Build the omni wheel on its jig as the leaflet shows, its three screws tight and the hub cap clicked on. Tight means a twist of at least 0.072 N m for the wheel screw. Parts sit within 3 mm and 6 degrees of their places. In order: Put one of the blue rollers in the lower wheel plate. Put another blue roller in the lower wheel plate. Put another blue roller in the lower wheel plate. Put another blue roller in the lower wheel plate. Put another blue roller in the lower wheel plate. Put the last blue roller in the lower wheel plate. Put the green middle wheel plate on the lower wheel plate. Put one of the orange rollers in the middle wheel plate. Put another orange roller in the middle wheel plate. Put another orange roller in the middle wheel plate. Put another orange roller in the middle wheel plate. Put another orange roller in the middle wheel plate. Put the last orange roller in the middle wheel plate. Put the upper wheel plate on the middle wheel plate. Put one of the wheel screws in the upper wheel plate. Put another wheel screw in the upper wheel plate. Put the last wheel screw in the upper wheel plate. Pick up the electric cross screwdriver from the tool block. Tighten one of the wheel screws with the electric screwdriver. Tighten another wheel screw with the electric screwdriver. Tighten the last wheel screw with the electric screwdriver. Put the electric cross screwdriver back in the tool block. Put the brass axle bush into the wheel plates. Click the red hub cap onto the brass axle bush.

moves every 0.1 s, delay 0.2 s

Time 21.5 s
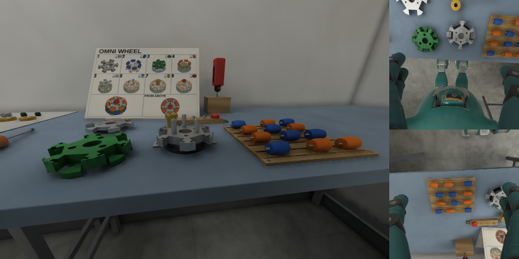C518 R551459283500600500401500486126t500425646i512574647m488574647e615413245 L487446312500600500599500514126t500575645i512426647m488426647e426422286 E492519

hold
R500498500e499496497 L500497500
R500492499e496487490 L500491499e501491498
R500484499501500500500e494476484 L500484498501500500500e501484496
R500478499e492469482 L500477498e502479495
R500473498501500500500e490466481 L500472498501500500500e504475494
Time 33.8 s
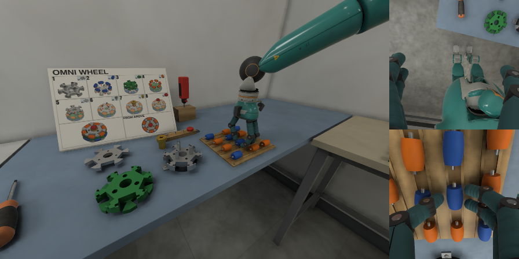C525 R542560353500600500550500414028t500477645i512522646m488522647e597464320 L425453257500600500577500564126t500575645i512426647m488426647e403419190 E460526

R500498500t500505500i500495500m500495500 L482501471
R500488500t500505500i500499500m500498500 L481502468
R498476498501499500500t500503499i500498499m500498499 L481502469
R491466493503497501500t500506497i500495498m500495498 L485501476
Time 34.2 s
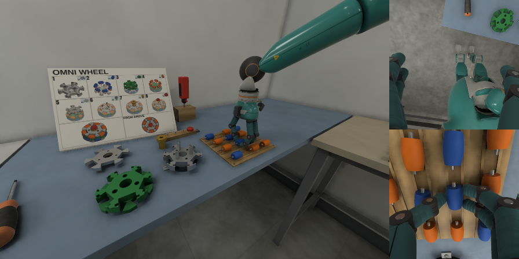C525 R542560352500600500550500414020t500481646i512518647m488518647e597464320 L420453248500600500577500564126t500575645i512426647m488426647e400421181 E460526

R482463486505493502500t500510496i500491497m500491497 L490500484
R471473478508489502500t500510496 L495500492
R462486471511485503500t500510496i500491497
R457496467512483505500e489502507
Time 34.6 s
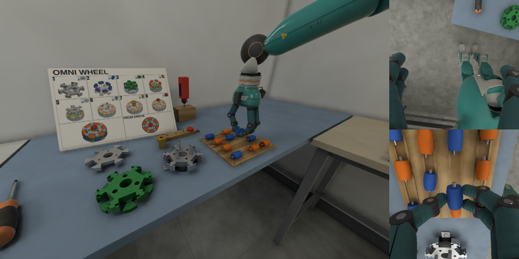C525 R538546349498600504555505416018t500483645i512518646m488518646e600458317 L413453237500600500577500564126t500575645i512426647m488426647e398424170 E460526

R456499467512483506500e484506510
R456500467512482507500e481511511
R458503468511483507500e478516512
R465511473509485507500e478519511
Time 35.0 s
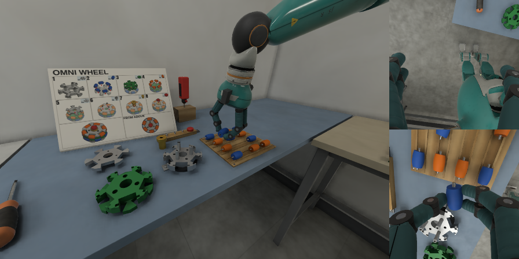C525 R519543336489597521572522434017t500483645i512517646m488517646e595459320 L413454237500600500577500564126t500575645i512426647m488426647e398424169 E460526

R474522479506488505500
R485524488503493503500
R494519496502498502500
R499511499
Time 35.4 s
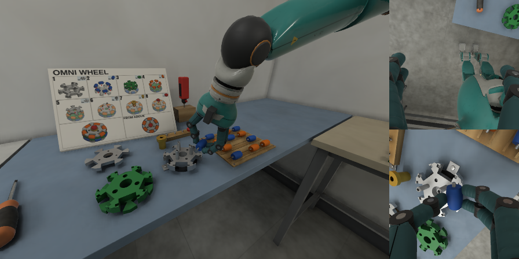C525 R504548325475592530582537456017t500483645i512517646m488517646e586467325 L413454237500600500577500564126t500575645i512426647m488426647e398424170 E460526

hold
R500500500
hold
hold
R500502501
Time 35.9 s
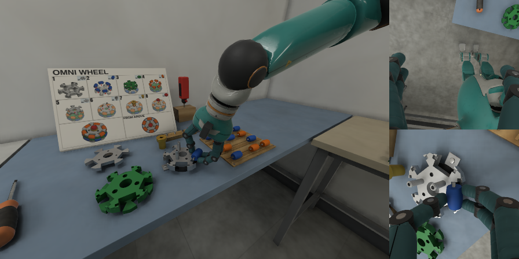C525 R502553323472591531582539458017t500483645i512517646m488517646e584471326 L413453237500600500577500564126t500575645i512426647m488426647e398424170 E460526

R500504501500499500500
R500504500
R500503500
R499503499
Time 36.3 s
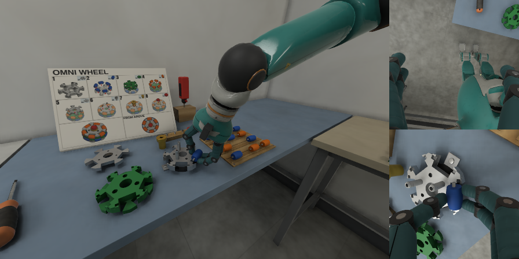C525 R502554324472591531582539459017t500483645i512517646m488517646e584472326 L413454237500600500577500564126t500575645i512426647m488426647e398424170 E460526

R499503499499500500500
R500503500497500501500
R501503501495500503500
R501503501493500504500
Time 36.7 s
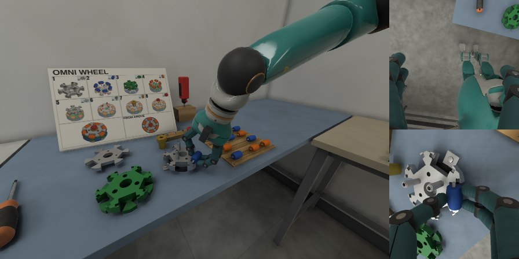C525 R501555323472591530582539459017t500483645i512517646m488517646e584473326 L413454237500600500577500564126t500575645i512426647m488426647e398424170 E460526

R501503502493500504500
R500503502495500503500
R500504501497500502500
hold
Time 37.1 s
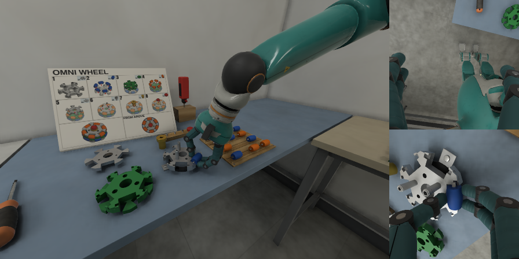C525 R502557324467592521580539455017t500483645i512517646m488517646e587472325 L413453237500600500577500564126t500575645i512426647m488426647e398424170 E460526

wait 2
Rt500505498i500496499m500496499
Rt500501500i500499500m500499500
Rt500499500i500502500m500502500
Rt500497500i500503500m500503500
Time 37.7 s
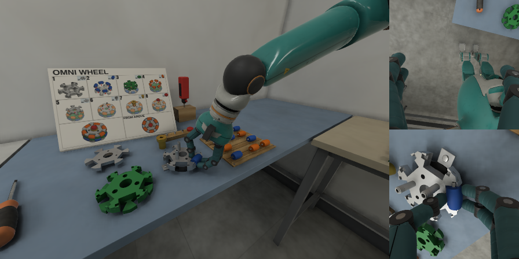C525 R502557324466592519580539454018t500482645i512518646m488517647e588472324 L413454237500600500577500564126t500575645i512426647m488426647e398424170 E460526

Rt500497500i500503500m500503500
hold
Rt500498500m500502500
Rt500498500i500501500
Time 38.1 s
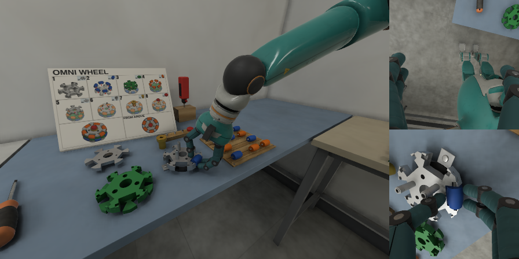C525 R502557324466592519580539454024t500479645i512521647m488520647e588472324 L413453237500600500577500564126t500575645i512426647m488426647e398424170 E460526

R502494499
R506483497
R513472499499503498500
R521465504496509494500
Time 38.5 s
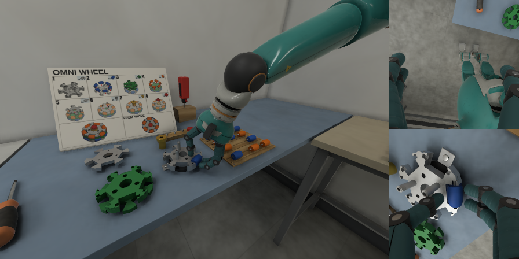C525 R502555323466592519580539454027t500477645i512522647m488522647e589471324 L413454237500600500577500564126t500575645i512426647m488426647e398424170 E460526

R531470511492515490500e513471490
R543484517488521486500e513477490
R548499519486524485500e511487492
R545511517486523486500
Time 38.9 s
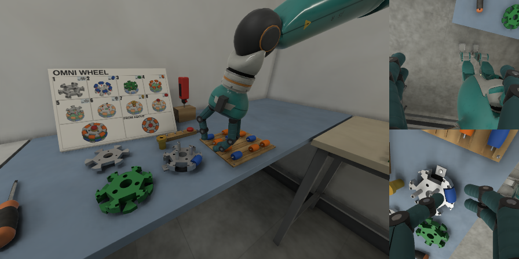C525 R514543327479596516574527438028t500477645i512522647m488522647e595461321 L413454237500600500577500564126t500575645i512426647m488426647e398425169 E460526

R534514514489517490500
R519519507494509495500
R508516502498504498500
R502508501
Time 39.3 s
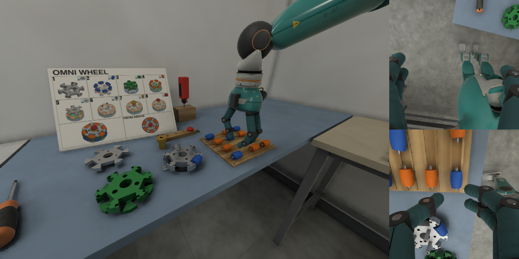C525 R532547333499600501555501416028t500477645i512522647m488522647e599457318 L413454237500600500577500564126t500575645i512426647m488426647e398424169 E460526

hold
R500500500
hold
R500505500
R500514501
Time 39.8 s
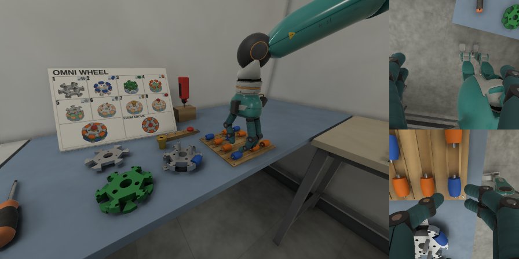C525 R533551333500600500553500415028t500477645i512522647m488522647e598459318 L413454237500600500577500564126t500575645i512426647m488426647e398424169 E460526

R500520501
R500520501
R500515500
R500508500
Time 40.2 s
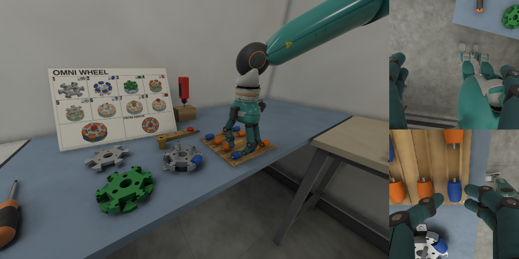C525 R533556333500600500553500415028t500477645i512522647m488522647e597462320 L413454237500600500577500564126t500575645i512426647m488426647e398424170 E460526

hold
hold
hold
Rt500505500i500495500m500495500
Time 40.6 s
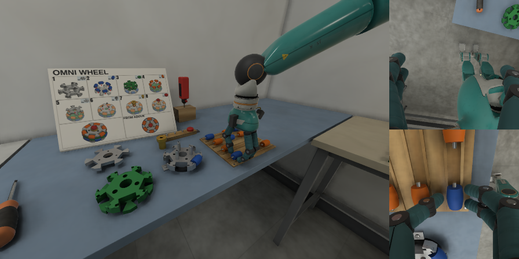C525 R533560333500600500553500415028t500477645i512522647m488522647e596464320 L413454237500600500577500564126t500575645i512426647m488426647e398424170 E460526

hold
Rt500505500i500495500m500495500
Rt500505500i500495500m500494500
Rt500502499i500498499m500498499
Rt500506498i500495498m500495498
R500501500t500510496i500492497m500493497
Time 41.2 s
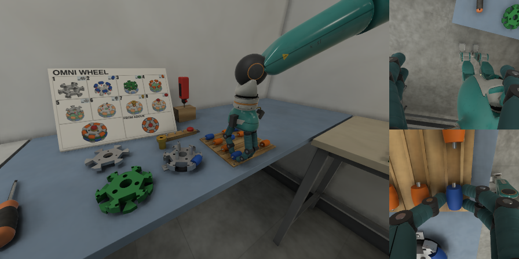C525 R533560333500600500553500415019t500481646i512518647m488518647e596464320 L413454237500600500577500564126t500575645i512426647m488426647e398424170 E460526

Rt500511495m500492497
Rt500511495i500491497m500491497
Rt500511496
R500493500
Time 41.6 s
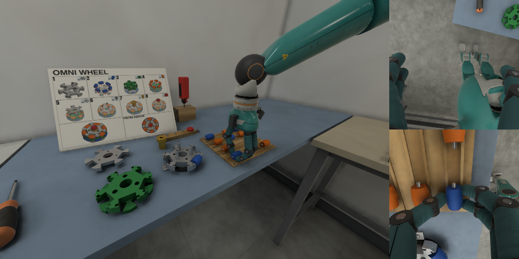C525 R533560333500600500553500415018t500482645i512517647m488517647e596464320 L413454237500600500577500564126t500575645i512426647m488426647e398424170 E460526

R499480499500501500500
R491467496501504502500
R479459491504508505500
R466466486507513507500
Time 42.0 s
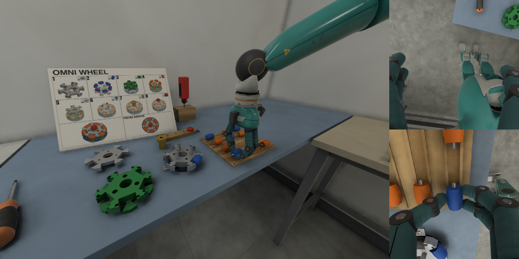C525 R533556333500600500553500415017t500482645i512517647m488517647e597462319 L413454237500600500577500564126t500575645i512426647m488426647e398424169 E460526

R454482482510519509500e477502512
R446495478512522510500 Le501498499
R443499477513523510500
R446504478513522508500
